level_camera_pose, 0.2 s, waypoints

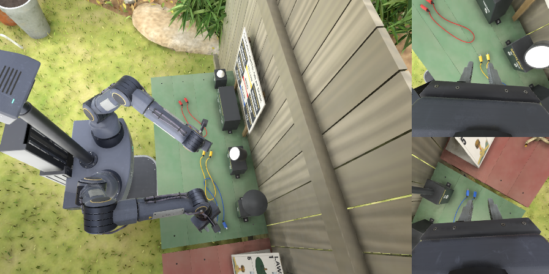R 72 1097 62, 27 91 -30, -75 0 -66, 35. L 34 1105 437, 18 92 35, 88 0 -48, 33. Base. Camera 1315, 4 92 39, 100 -5 0
R518774265527591470425500434035 L508776359518592535588500452033 B500500500

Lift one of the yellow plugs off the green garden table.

R525789265525589461416500446029 L516789359514589543595500468033 B500499500
